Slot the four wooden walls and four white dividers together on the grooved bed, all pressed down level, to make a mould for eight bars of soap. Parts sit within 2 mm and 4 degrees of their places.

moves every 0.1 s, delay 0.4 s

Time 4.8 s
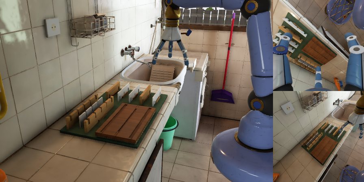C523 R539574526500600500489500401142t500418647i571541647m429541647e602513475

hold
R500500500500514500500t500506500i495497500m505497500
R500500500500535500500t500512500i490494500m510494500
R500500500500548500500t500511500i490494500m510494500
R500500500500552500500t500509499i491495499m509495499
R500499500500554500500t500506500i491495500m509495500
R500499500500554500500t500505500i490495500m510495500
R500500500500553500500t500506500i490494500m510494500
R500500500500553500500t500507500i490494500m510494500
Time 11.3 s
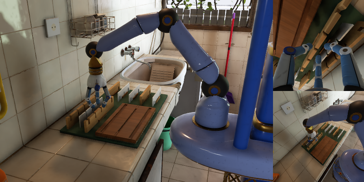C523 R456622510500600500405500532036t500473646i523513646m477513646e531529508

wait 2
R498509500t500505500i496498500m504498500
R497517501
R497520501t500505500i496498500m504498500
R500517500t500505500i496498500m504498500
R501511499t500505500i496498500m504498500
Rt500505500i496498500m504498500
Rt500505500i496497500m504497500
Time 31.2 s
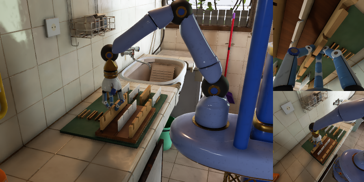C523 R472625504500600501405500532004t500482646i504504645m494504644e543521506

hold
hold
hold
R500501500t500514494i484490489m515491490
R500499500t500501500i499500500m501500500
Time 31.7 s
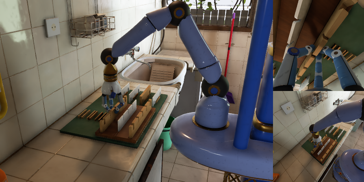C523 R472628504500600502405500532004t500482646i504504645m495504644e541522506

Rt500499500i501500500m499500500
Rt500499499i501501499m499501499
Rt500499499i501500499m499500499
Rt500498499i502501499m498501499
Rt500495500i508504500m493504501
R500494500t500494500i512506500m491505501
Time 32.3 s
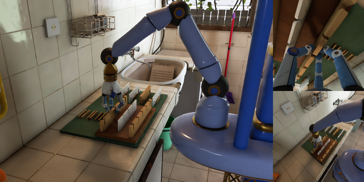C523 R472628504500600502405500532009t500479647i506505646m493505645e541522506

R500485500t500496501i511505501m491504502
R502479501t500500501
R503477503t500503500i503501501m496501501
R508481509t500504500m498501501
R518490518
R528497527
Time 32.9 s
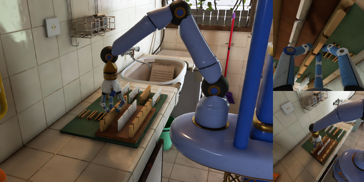C523 R472624504500600502405500532028t500473646i518511646m483510646e544520505

R534499533
R536499536
R537500537
R537500537499500499500
R537500537
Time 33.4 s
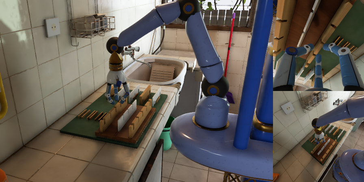C523 R481617513500600501405499532029t500477647i519511646m481511647e555516505

R538500537
R537500537
R537500537
R536502536
R533506532
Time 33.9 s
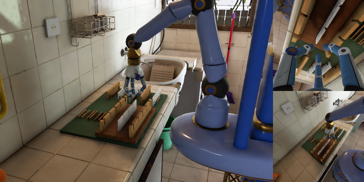C523 R501617533500600500405500532029t500477647i519511646m481511647e566512505

R527513527
R519515520
R511512512500501500500
R505507505
hold
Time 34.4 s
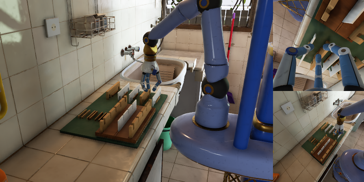C523 R519619552500600500405500532029t500477647i519511646m481511647e571512507

hold
hold
hold
R500508501t500503500i498499500m503498500
R500515501t500505500i496498500m505497500
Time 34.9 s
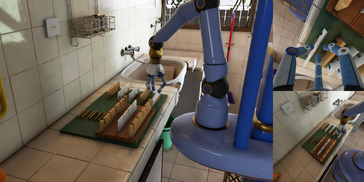C523 R524624556500600500405500533029t500477647i519511646m481511647e570512509

R500515501t500505500
R501511500t500505500i496498500m505497500
Rt500505500i496497500m505497500
Rt500505500i496497500m505497500
R500500500t500505500i496497500m505497500
Rt500505500i496498500m505497500
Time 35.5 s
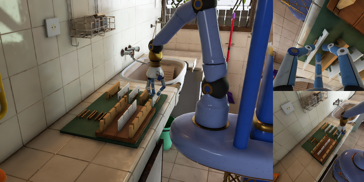C523 R524629556500600500405500533020t500482647i516510646m485509647e567513512

Rt500500499i496498500m506497499
Rt500499499i500499500m506496499
Rt500508497i493495496m508494495
Rt500519491i481489487m519488485
Rt500527483i472484476m528483473
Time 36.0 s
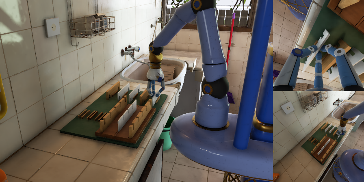C523 R524630556500600500405500533008t500488647i511507647m491506648e567513512

Rt500527481i472483474m529481471
Rt500527482i472483475m528481472
Rt500526483m527481474
R500497500
R500487500
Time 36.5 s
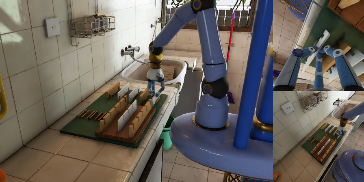C523 R524630556500600500405500533000t500490646i507505645m496505645e567513512

R500474500500498500500
R499460499500492500500
R498453496500486500500m528481473
R495460489500482500500
R491474481500481499500
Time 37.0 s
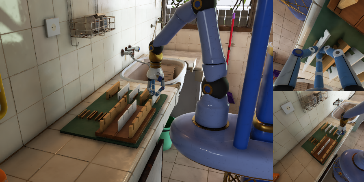C523 R524626556500600500405500532000t500490646i506505644m496505645e570512510

R487488474500480499500
R486496470499480499500
R485499469499480500500
R485500468499480500500
R485500468500480500500
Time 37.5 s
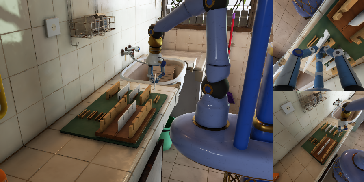C523 R521608550500600501400500505000t500490646i506505644m496505645e577510500

R485500468500480500500
R485500468499480500500
R485500468499481500500
R485500468499481500500
R485500468499480500500
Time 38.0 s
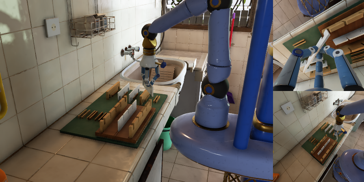C523 R513607533500600501405501468000t500490646i506505644m496505645e578510497

R485499468499480501500
R485499468500480501500
R485500468500480500500
R485502470499481500500
R487504475499481500500
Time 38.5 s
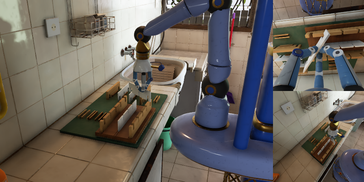C523 R505608516501600500423501436000t500490646i506505644m496505645e576510496

R491506480499480500500
R494506487500482500500
R497504493500484501500
R499502498499490501500
R500500500
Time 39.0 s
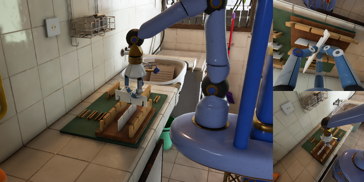C523 R498609501501600501451501413000t500490646i506505644m496505645e571511497

hold
hold
R501503500501502500500
R501506500502504501500
R500509500
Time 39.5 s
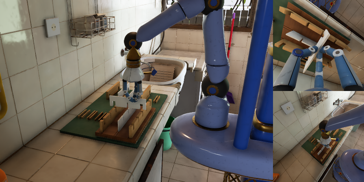C523 R497610498500600500468500405000t500490646i506505644m496505645e570511497

R500511500
R500513501
R501514500
R500514500
R500513500
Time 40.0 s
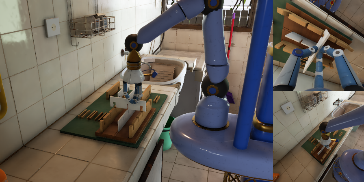C523 R497613498499600502465501406000t500490646i506505644m496505645e569511497

R500514500
R501515500
R501513500500500501500
R500510500
R500505500
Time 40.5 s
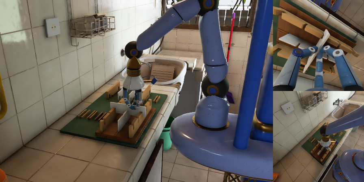C523 R497621498499600502465501406000t500490646i506505644m496505645e564512499

hold
hold
R500501500t500514492i485490489m516489488
R500499500t500501500i499500500m501500500
Rt500499500i501500500m499500500
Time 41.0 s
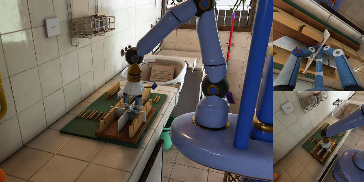C523 R497625498498600502464501407000t500490646i507505645m496505645e562513500

Rt500499500i501501500m499500500
Rt500499499i501500499m499500499
Rt500498499i502501499m498501499
hold
R500496500t500496500i504502501m496502500
R500489500500501500500t500491501i512506502m489505501
R501482501500505500500t500488501i514507502m485506501
R501480505500512500500i510505501
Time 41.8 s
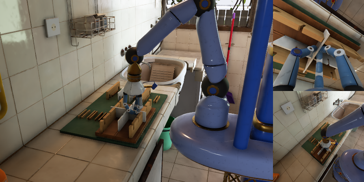C523 R497625498498600502465501406006t500486646i509507644m494507646e563513500

R502483512500517500500
R503491521500518500500
R505497529500519500500
R506500533500519500500m499500500
R507500535500519500500
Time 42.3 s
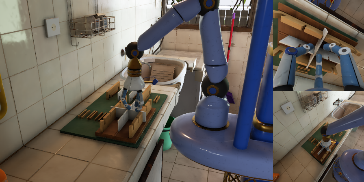C523 R497618499498600502454501411034t500474647i522513646m479513646e568511498

R507500536500519500500
R507500536500519500500
R506500536500519500500
R506499536500519500500
R506499536500519500500
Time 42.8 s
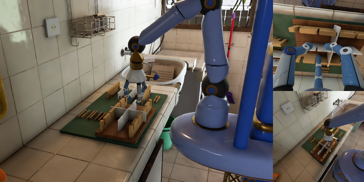C523 R500616516499600502426500432037t500473647i522514646m477514646e569511500

R507500535500519500500
R507500535500519500500
R507500535500519499500
R506500536501519500500
R506501536501519500500e496504516
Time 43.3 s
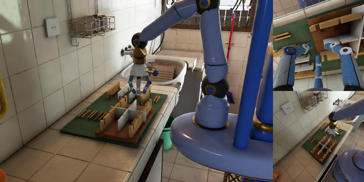C523 R504616535499600501407499462037t500473647i523514646m477514646e567512505

R507502535500519500500
R506506532500519500500
R504514527500519500500
R503517519501518500500
R502514511501517500500
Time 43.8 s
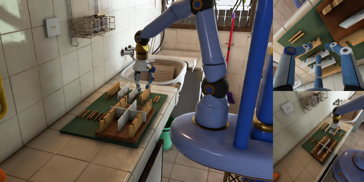C523 R507617554500600501400500497037t500473647i523514646m477514646e564514513

R502508504500513500500
R501503502
hold
R500500500501500500500
hold
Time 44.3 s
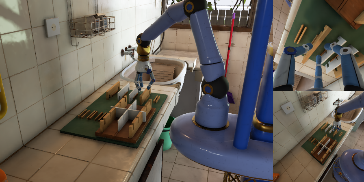C523 R509623565500600500404500529037t500473647i523514646m477514646e560517518

hold
R499509500t500506500i497497500m504497500
R499517500500500501500
R500517500t500506500i497498500
R501511499t500506500i496498500m504498500
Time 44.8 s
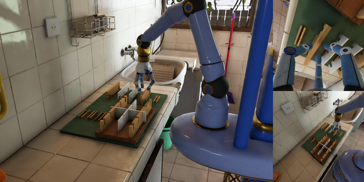C523 R509624565500600501405500532037t500473647i523514646m477514646e560517518

Rt500506500m504498500
R500501500t500506500i496498500m504498500
Rt500506500i496498500m504497500
Rt500500499m504497500
Ri496497500m505497500
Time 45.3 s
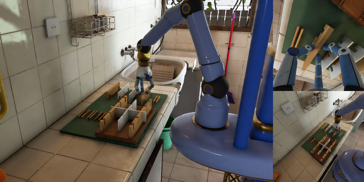C523 R509630565500600501405499532024t500482647i519511646m482510647e558518521

Ri496497500m505496499
Ri496497500m506496499
Ri495497500
Ri495496499m505496499
Ri495496499m505496499
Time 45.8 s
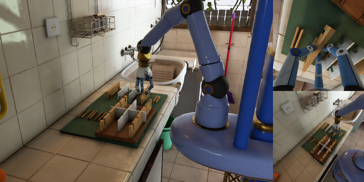C523 R509630565499600501405499532017t500483647i514509647m487509647e558518521

Rt500502499i497497499m501498499
Rt500512494i488492492m512492492
Rt500522488i478486482m523485482
Rt500529482i471482473m529481473
R500498500i473482476m527482475
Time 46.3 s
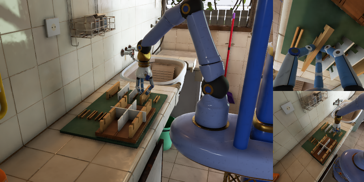C523 R509630565499600501405499532010t500481647i509506647m492506647e558518521

R500487500t500527484i472482475m528482474
R500474500500499500500
R500460498500493500500
R498453494500486500500
R495459483500482499500
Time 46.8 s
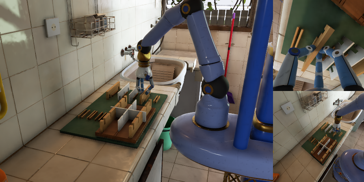C523 R509630565499600501405499532004t500483646i505505645m495505645e558518520

R492473470500481499500
R489488458499480499500
R487496451499480500500
R486499448500480500500
R486500447500480500500
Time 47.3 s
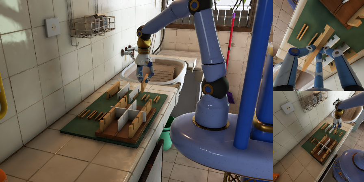C523 R508610560499600501401499512004t500483646i505505645m495505645e566513511

R486500448499480499500
R486500449499480499500
R486499448499480500500
R486499448499481500500
R486500448499481500500
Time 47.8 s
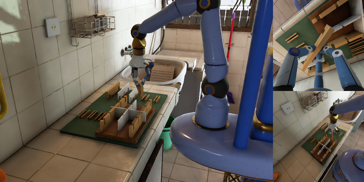C523 R501608533499600501403500476004t500483646i505505645m495505645e569511502

R486500448499480500500
R486500448500480500500
R486500448500480500500
R486500449499480500500
R486501451499480500500
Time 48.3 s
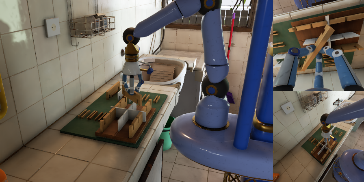C523 R493608505500600501418500443004t500483646i505505645m495505645e567512499

R488504458499480500500
R491506467499481501500
R495505480499482501500
R498503490499484500500
R499502496499491500500
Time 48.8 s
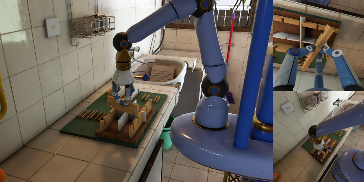C523 R486609478501600501445501417004t500483646i505505645m495505645e557514497

hold
hold
hold
R500503500501500501500
R500506498502500502500
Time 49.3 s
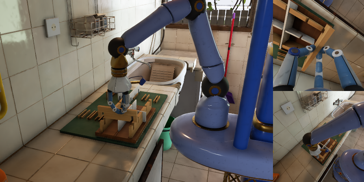C523 R484611470500600500467500405004t500483646i505505645m495505645e554515497

R500509498
R500510499
R500513501
R501515501
R501514501
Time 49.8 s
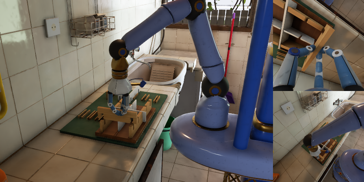C523 R484613470498600502467501406004t500483646i505505645m495505645e554515497

R500512501500500501500
R500513501
R500515500
R500513500
R501510500
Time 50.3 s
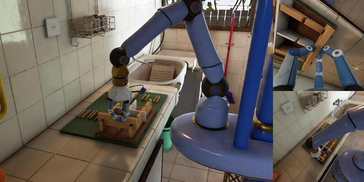C523 R484621470498600502467501406004t500483646i505505645m495505645e550517497

R501506500
hold
R500502500
hold
Rt500521489i478486482m522486482
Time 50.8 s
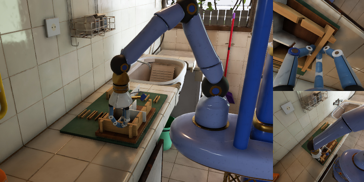C523 R484626470498600502467501406004t500483646i505505645m495505645e548518497

R500500500t500507497i492495495m508495495
R500499500t500499500i501500500m499500500
R500499500t500499500i501500500m499500500
Rt500499500i501500500m499500500
Rt500499499i501501499m499501499
Rt500495500i506503500m494503500
Rt500494499i509504500m489505500
R500495500t500495500i509503501m490504501
R500488500500501500500i507503501m492503501
R501482503500506500500t500501501i505502501
